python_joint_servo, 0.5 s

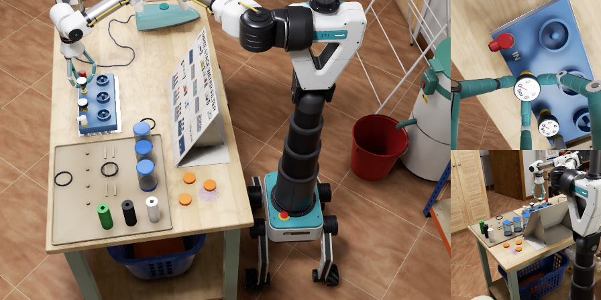R joints 88 141 -105 81 94 -74 -102, -182 -823 954, 0 0 -100, 76 66 0, 31, tips 0 -21 198, 20 12 199, -19 11 198. Torso joints 453. Base. Camera 1321 -378 2414, -62 4 -78, 5 100 1
arm.servo_j([1.541, 2.462, -1.832, 1.409, 1.636, -1.293, -1.779])
arm.gripper.move(0.031)
arm.move_thumb(0.000, -0.021, 0.198)
arm.move_index(0.020, 0.012, 0.199)
arm.move_middle(-0.019, 0.011, 0.198)
torso.move(0.453)
base.move(0.000, 0.000, 0.000)

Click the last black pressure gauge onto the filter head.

arm.servo_j([1.561, 2.441, -1.842, 1.360, 1.659, -1.310, -1.828])
arm.gripper.move(0.016)
arm.move_thumb(0.000, 0.001, 0.191)
arm.move_index(-0.013, -0.007, 0.184)
arm.move_middle(0.012, -0.005, 0.185)
